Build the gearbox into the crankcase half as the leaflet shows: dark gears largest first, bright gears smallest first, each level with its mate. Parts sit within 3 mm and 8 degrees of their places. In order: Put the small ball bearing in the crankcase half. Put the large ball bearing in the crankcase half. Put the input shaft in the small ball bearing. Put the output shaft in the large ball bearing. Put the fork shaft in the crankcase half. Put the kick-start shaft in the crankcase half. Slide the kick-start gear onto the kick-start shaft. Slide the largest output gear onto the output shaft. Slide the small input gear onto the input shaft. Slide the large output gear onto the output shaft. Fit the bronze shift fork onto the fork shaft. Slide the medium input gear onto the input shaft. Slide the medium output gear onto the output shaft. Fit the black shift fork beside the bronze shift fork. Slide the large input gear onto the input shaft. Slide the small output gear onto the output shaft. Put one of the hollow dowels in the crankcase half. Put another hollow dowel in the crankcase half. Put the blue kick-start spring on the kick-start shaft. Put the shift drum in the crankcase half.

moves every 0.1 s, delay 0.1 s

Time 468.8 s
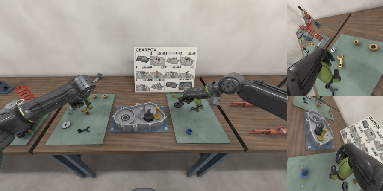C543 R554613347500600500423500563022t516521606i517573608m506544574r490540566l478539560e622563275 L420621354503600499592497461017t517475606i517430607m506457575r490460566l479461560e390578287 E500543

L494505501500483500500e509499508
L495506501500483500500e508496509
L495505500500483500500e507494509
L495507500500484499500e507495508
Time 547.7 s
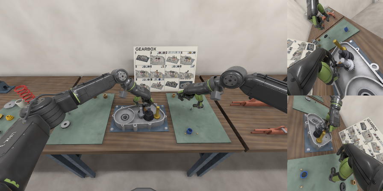C543 R555608346500600500423500564030t515516607i516578607m506543574r490540566l479539559e623560274 L501623355503600496400503493005t518468607i518440608m506455564r490457556l478458552e421576306 E500543

hold
Lt500496498i501506497m500499499r500500499l501500499
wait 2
Li501505497
hold
Li501505498
Lt500499499i500502499
Lt500501500i500499500
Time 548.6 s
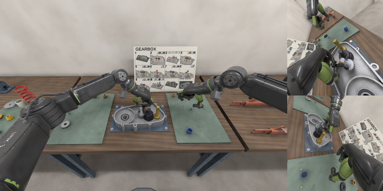C543 R555608346500600500423500564030t515516607i516578607m506543574r490540566l479539559e623560275 L501623355503600497400503493006t518468606i518440607m506455563r490457556l478458551e421577306 E500543

Lt500504501i500497500
Lt500506501i500495500
Lt499506500i499493500m500501505r500501502l500501501
Lt500503499i499495500m500501506r500502506l500502505
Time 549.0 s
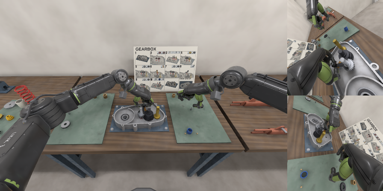C543 R555608346500600500423500564030t515516607i516578607m506543574r490540566l479539559e623560275 L501624355503600496400503493011t518471607i518437607m506455563r490457556l478458551e421577306 E500543

Lm500500506r500501505l500501504
Lt500499500m500500506r500501503l501501506
L499496499m500501505r500502503
L500493499m500501504r500502503l501501504
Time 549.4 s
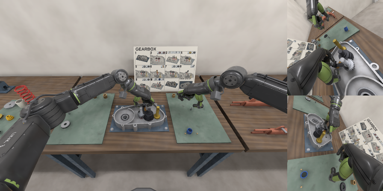C543 R555608346500600500423500564030t515516607i516578607m506543574r490540566l479539559e623560274 L501624355503600496400503493016t517474606i517432607m506455570r490459561l478460556e421577306 E500543

L500489499r500501503l500500502
L499486499i500501500l500500501
L498482499r500499501
L499478499r500499501
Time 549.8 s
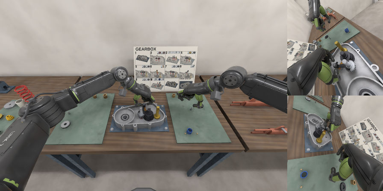C543 R555608346500600500423500564030t515516607i516578607m506543574r490540566l479539559e623560274 L501620355503600497400503493015t517474606i517432607m506456574r490461565l479461559e421575307 E500543

L501476499r500499501
L501476498e502486503
L501483499
hold
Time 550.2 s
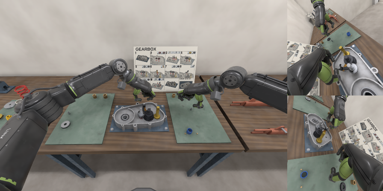C543 R553607347500600500423500563030t515516607i516578607m506543574r490540566l479539559e622559276 L500609356503600496400503492014t517473606i517433607m506456574r490460566l479461559e419569308 E500543

L499499499
hold
hold
hold
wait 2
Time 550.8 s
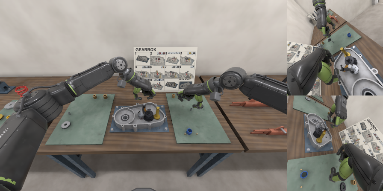C543 R553607347500600500423500563030t515516607i516578607m506543574r490540566l479539559e621559276 L500608356503600497400503492014t517473606i517433607m506456574r490460566l479461559e419569308 E500543

hold
L491498498500497500500t500502500i500498500
L480496497500493500500t500504500i500496500
L469495496500489500500
L462495495500485501500t499504500i499496500
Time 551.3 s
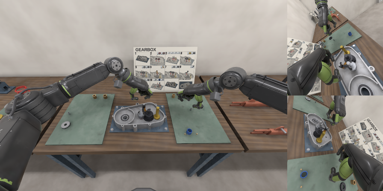C543 R553607347500600500423500563030t515516607i516578607m506543574r490540566l479539559e621559276 L494608355503600497401503485018t517476606i517430607m506456574r490460566l479461559e415569306 E500543

L459495494500484501500e463493481
Re499503501 L461496493500484501500t499503500i499497500
L461499493499484501500
L459503493499484501500t500503500i500497500
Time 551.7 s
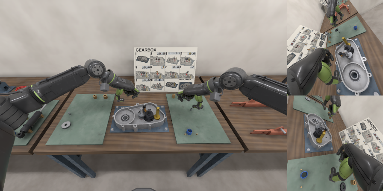C543 R553608347500600500423500563030t515516607i516578607m506543574r490540566l479539559e622560276 L477606353503600498408501461024t516480606i516426608m506456574r490460566l479461559e399567298 E500543

L457505491500484501500t500503500
L456506489500484501500t500504501i500497500
L455507489499484501500
L457508489499484501500
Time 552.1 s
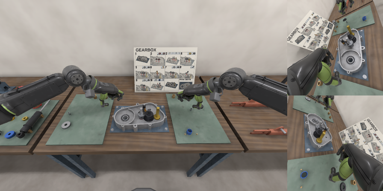C543 R553608347500600500423500563030t515516607i516578607m506543574r490540566l479539559e622561276 L458609349502600498420500439029t516484607i516423608m506456574r490460566l479461559e385566285 E500543

L459508490500484501500
L460508491500484501500
L461507491499484501500
L461508491499484502500
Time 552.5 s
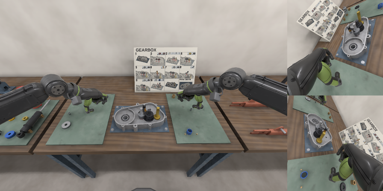C543 R553608347500600500423500563030t515516607i516578607m506543574r490540566l479539559e622561276 L440613345502600498438499422030t516484607i516422608m506456574r490460566l479461559e375566272 E500543

L459508491500484502500
L458508490500484501500
L458508490500484501500
L458509491500484501500
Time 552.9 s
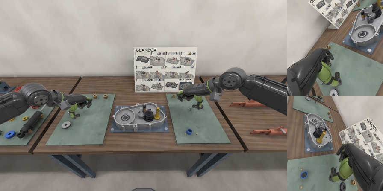C543 R553608347500600500423500563030t515516607i516578607m506543574r490540566l479539559e622561276 L421617341500600497459498409030t516484607i516422608m506456574r490460566l479461559e370564259 E500543

L459510492499484501500
L460513492499484501500
L465520493500489501500
L472525495500495501500
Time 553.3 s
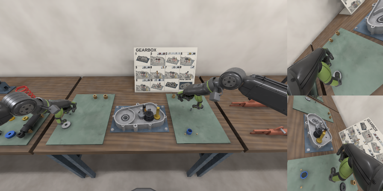C543 R553608347500600500423500563030t515516607i516578607m506543574r490540566l479539559e622561277 L403623338500600496482497402030t516484607i516422608m506456574r490460566l479461559e367561249 E500543

L480524497
L487520498
L493515497
L496510497
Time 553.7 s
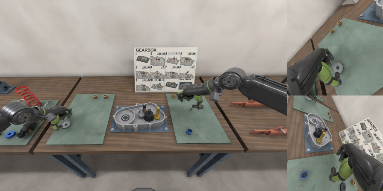C543 R553608347500600500423500563030t515516607i516578607m506543574r490540566l479539559e622561277 L395634337500600496484496401030t516484607i516422608m506456574r490460566l479461559e367562246 E500543

L498504498
hold
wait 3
L502498500
hold
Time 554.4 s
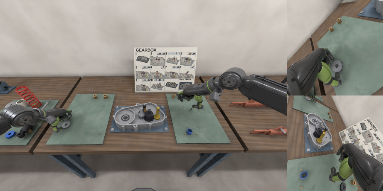C543 R553608347500600500423500563030t515516607i516578607m506543574r490540566l479539559e622561277 L394636336499600496484496401030t516484607i516422608m506456574r490460566l479461559e366562246 E500543

hold
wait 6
L502501498
L503504497
L502505497
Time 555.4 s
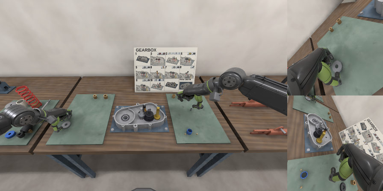C543 R553608347500600500423500563030t515516607i516578607m506543574r490540566l479539559e622561277 L395636336499600496484496401030t516484607i516422608m506456574r490460566l479461559e367562246 E500543

L500504498
L500503498
hold
L501500499
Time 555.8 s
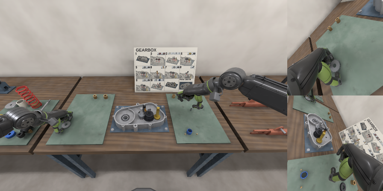C543 R553608347500600500423500563030t515516607i516578607m506543574r490540566l479539559e622561277 L395638336499600496484496401030t516484607i516422608m506456574r490460566l479461559e367563246 E500543

Lt500497499i500505500
Lt500496499
Li500505500
Lt501495500i501505501
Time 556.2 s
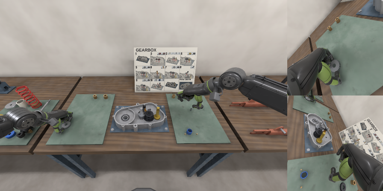C543 R553608347500600500423500563030t515516607i516578607m506543574r490540566l479539559e622561277 L395638336500600496484496401026t516482607i516426607m506456574r490460566l479461559e367563247 E500543

hold
Lt500500499i500501500
Lt499498499i500503499m500500498r500500498l500500498
Li500503498m500500497r500500497
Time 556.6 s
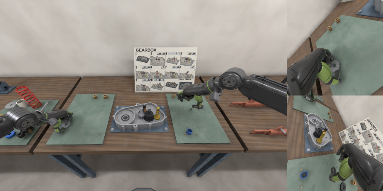C543 R553608347500600500423500563030t515516607i516578607m506543574r490540566l479539559e622561277 L395638336500600496484496401024t517481607i517428608m506456574r490460566l479461559e367563247 E500543

Lt500496499i501504499m500500497r500500497l501500497
Lt501496499i501505499m500500497r500500497
Lm500500497r500500497l501499498
Lm500500497r500500497l500500498
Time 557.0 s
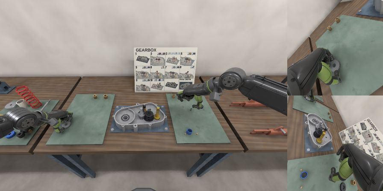C543 R553608347500600500423500563030t515516607i516578607m506543574r490540566l479539559e622561277 L395638336499600496484496401022t517479606i517428607m506456570r490460562l479461556e367563247 E500543

Lm500500497r500500497l500500498
hold
L500497499t499497499m500500497r500499498l500499498
L500495499
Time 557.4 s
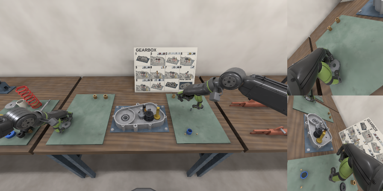C543 R553608347500600500423500563030t515516607i516578607m506543574r490540566l479539559e622561277 L395638336500600496484496401022t517479606i517428608m506456566r490460559l479460554e367563247 E500543

L501492499
L501490498t500497499m500499499r499498499l500499499
L501488499
L501488500
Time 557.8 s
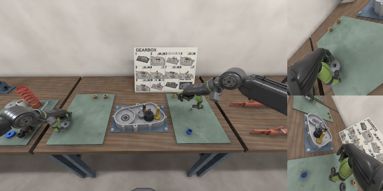C543 R553608347500600500423500563030t515516607i516578607m506543574r490540566l479539559e622561276 L395635335500600496484496401022t517479607i517429608m506456564r490458557l479459552e366562246 E500543

L501492500
hold
hold
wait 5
L504491500500502500500
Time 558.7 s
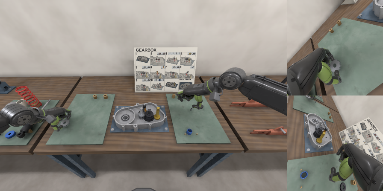C543 R553608347500600500423500563030t515516607i516578607m506543574r490540566l479539559e622561277 L396633335499600496484496401022t517479607i517429608m506455564r490457557l478459552e366562245 E500543

L508483500500504500500
L512474500500506501500
L515468500500507501500
L520469501500508501500
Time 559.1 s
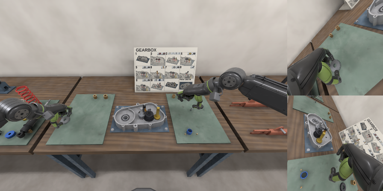C543 R553608347500600500423500563030t515516607i516578607m506543574r490540566l479539559e622561277 L399625336498600496478496403022t517479607i517429608m506455564r490457557l478459552e366561245 E500543

L525474502500508500500
L531480502500508500500
L536485503500508501500e504501519
L539490503499508501500
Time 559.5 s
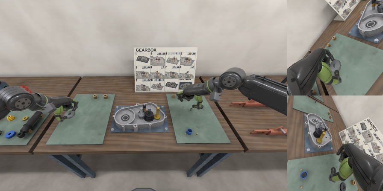C543 R553608347500600500423500563030t515516607i516578607m506543574r490540566l479539559e622561277 L411615337497600496466496406022t517479607i517429608m506455564r490457557l478459552e367561249 E500543

L539493503499507500500
L538494502500507500500
L537493502500508500500e508502524
L538493502500508500500
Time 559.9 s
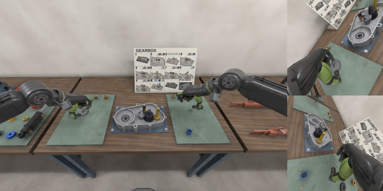C543 R553609347500600500423500563030t515516607i516578607m506543574r490540566l479539559e622561276 L428613339496600496455495411022t517479607i517429608m506455564r490457557l478459552e370564259 E500543

L539492502500507501500
L539492502500508501500
L539493502500508500500
L539494502500507500500e517500529
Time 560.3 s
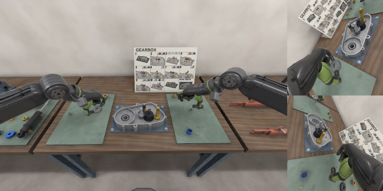C543 R553608347500600500423500563030t515516607i516578607m506543574r490540566l479539559e622561276 L445610340494600496445494417022t517479607i517429608m506455564r490457557l478459552e375564271 E500543

Re500500501 L538493502500507500500
L537493502500508501500
L538493502500508500500
L537495502500507500500
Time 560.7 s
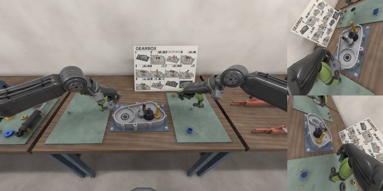C543 R555606346500600500423500564030t515516607i516578607m506543574r490540566l479539559e623559275 L464606341493600497435493424022t517479607i517429608m506455564r490457557l478459552e385563284 E500543

L537497503500506500500
L537500504500505500500
L536503503500504500500
L536504503501504500500
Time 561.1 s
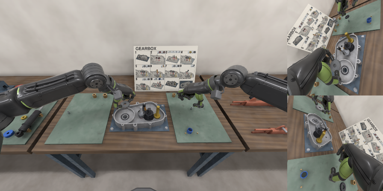C543 R555607346500600500423500564030t515516607i516578607m506543574r490540566l479539559e623559275 L481606343493600496429492430022t517479607i517429608m506455564r490457557l478459552e396564295 E500543

L534503503501505500500
L529503502500504500500e524499514
L522503501500502500500
L514504501
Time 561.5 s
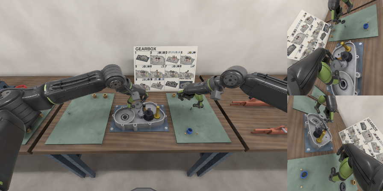C543 R555607346500600500423500564030t515516607i516578607m506543574r490540566l479539559e623560275 L495608344492600497425492435022t517479607i517429608m506455564r490457557l478459552e408565303 E500543

L507506500
L502503500
L500500499
hold
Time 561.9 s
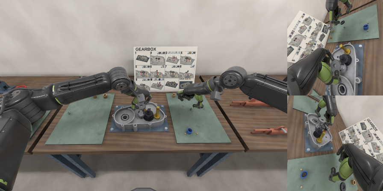C543 R553607347500600500423500563030t515516607i516578607m506543574r490540566l479539559e621559276 L496610345492600497425492434022t517479607i517429608m506455564r490457557l478459552e410566305 E500543

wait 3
L498499499
hold
hold
L499499499
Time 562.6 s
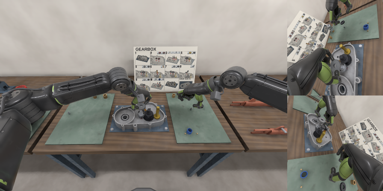C543 R553607347500600500423500563030t515516607i516578607m506543574r490540566l479539559e622559276 L495610345492600497425492434022t517479607i517429608m506455564r490457557l478459552e409566304 E500543

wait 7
L498499499499500501500
L498499498498500502500
L499500498498500502500
L499500499499500502500
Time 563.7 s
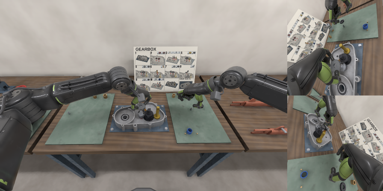C543 R553607347500600500423500563030t515516607i516578607m506543574r490540566l479539559e622559276 L495610345490599495425489435022t517479607i517429608m506455564r490457557l478459552e410565305 E500543

hold
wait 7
L500499499
L500500499
L499501499
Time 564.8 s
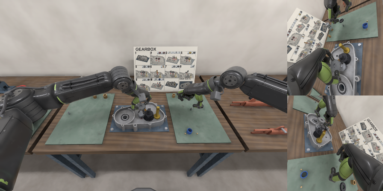C543 R553607347500600500423500563030t515516607i516578607m506543574r490540566l479539559e622559276 L495611345489599495425488435022t517479607i517429608m506455564r490457557l478459552e411565305 E500543

L499502499
L499502499
L499502499
hold
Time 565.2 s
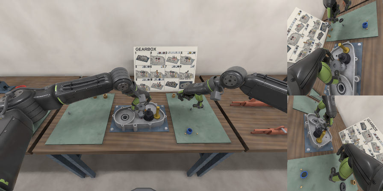C543 R553607347500600500423500563030t515516607i516578607m506543574r490540566l479539559e622559276 L495612345489599495425488435022t517479607i517429608m506455564r490457557l478459552e411566305 E500543

L498500499
hold
L499499499
hold
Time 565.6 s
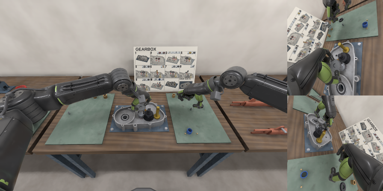C543 R553607347500600500423500563030t515516607i516578607m506543574r490540566l479539559e622559276 L495613345489599495425488435022t517479607i517429608m506455564r490457557l478459552e410566305 E500543

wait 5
L500501499
L500504499
L499505499
L499505499
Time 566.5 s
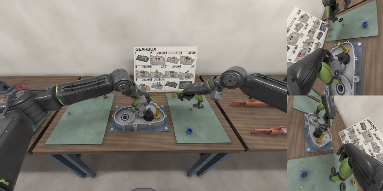C543 R553607347500600500423500563030t515516607i516578607m506543574r490540566l479539559e621559276 L495614345489599495425488435022t517479607i517429608m506455564r490457557l478459552e411567305 E500543

L499505499
L500505499
L500504499
L500503499
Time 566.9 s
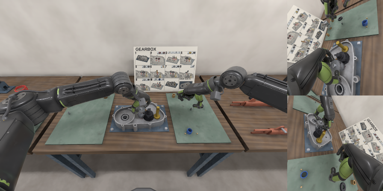C543 R553607347500600500423500563030t515516607i516578607m506543574r490540566l479539559e622559276 L495616345489599494425488435022t517479607i517429608m506455564r490457557l478459552e411568305 E500543

hold
hold
hold
hold
hold
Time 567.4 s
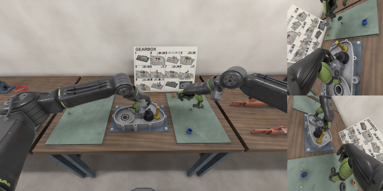C543 R553607347500600500423500563030t515516607i516578607m506543574r490540566l479539559e622559276 L495618345489599495425488435022t517479607i517429608m506455564r490457557l478459552e411569305 E500543

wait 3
L499499499t499498500i500503499
Lt500499500i500501500
Lt500502500i500498500
Lt499504500i500496500
Lt498506501i499493500m500501502r500501502l500501501
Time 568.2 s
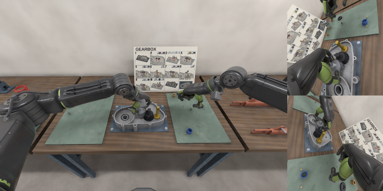C543 R553607347500600500423500563030t515516607i516578607m506543574r490540566l479539559e622559276 L495618345489599495425488435023t517479607i517428608m506455564r490457557l478459552e411569305 E500543

Lt499504500m500501505r500500503l500500503
Lt500501500m500501507r500502505l500501503
Lm500500506r500500504
Lm500500505r500500503l501502503
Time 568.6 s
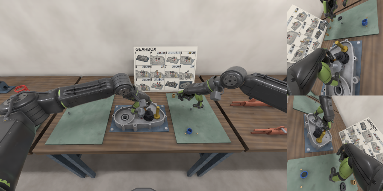C543 R553607347500600500423500563030t515516607i516578607m506543574r490540566l479539559e622559276 L495618345489599495425488435031t515485607i516422608m506457569r490458560l478459554e411569305 E500543

L498500499r500500502l501502503
L498498499m500500503r500500502l501501503
L499495499m500500503
L500489499r500500501
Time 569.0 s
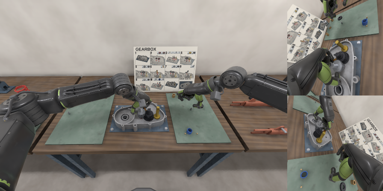C543 R553607347500600500423500563030t515516607i516578607m506543574r490540566l479539559e621559276 L495617345489599494425488435030t516484607i516422608m506457574r490459564l479462558e411569305 E500543

L499484500m499500500r500501501l500499501
L498479500m500500499
L498475499r500501501
L499478499m500500499
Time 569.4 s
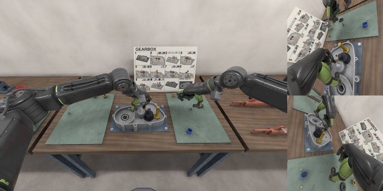C543 R553607347500600500423500563030t515516607i516578607m506543574r490540566l479539559e621559276 L495611345489599495425488435030t516484607i516422608m506457575r490459565l479461559e411566305 E500543

L499489499
hold
L499499499
hold
hold
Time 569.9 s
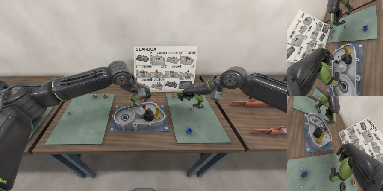C543 R553607347500600500423500563030t515516607i516578607m506543574r490540566l479539559e621559276 L495606345489599495425488435030t516484607i516422608m506457574r490460566l479461559e411563306 E500543

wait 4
R503500502500502500500i500499500 L490499500500498499500i500501500
R507501504500505499500 L481499501501495499500t500497500i500503499m500500498r500500498l500500498e485497493
R510503506500507499500 L470497503501492499500t500500501i500501500m501500500r501500500l500501500
R513504509500509500500 L463495504501491499500t500497499i500503499m500500499r500500499l500500499
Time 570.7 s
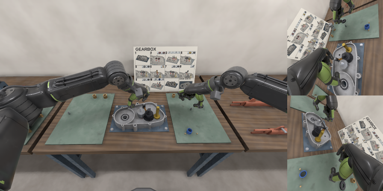C543 R554607348500600500425500566029t515516607i516577607m506543574r490540566l479539559e621559276 L491606346490599495428489432029t516484607i516423608m506457574r490460566l479461559e407563304 E500543

R515505510500511500500 L458497503501490499500t500499499i500503500m500500501r500500501l500500501
R515506510499511499500 L456501502501490499500t501498499i501504500
R515506510499510499500 L456504502500491499500i500501500
R514505511500510499500 L458507503500492499500t500496499i500502499m500500498r500499498l500500498
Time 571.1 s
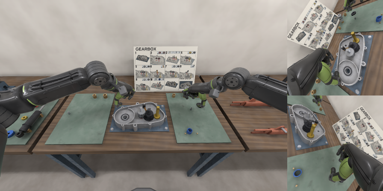C543 R563611352500600499436501577029t515516607i516577607m506543574r490540566l479539559e624560273 L476606347492600495438491422025t516481607i516426607m506457574r490460566l479461559e397564295 E500543

R514506511500511500500 L459507504501492500500t500496499i500503500m500500501r500500501l501500500e478499478
R514506510500511500500e499503501 L458506504501492500500t500497500i500504501m500500501r500500501
R515506508500510499500 L458506504501492499500i500503501l500500501
R516507507500510499500 L459508502500492499500i500501500
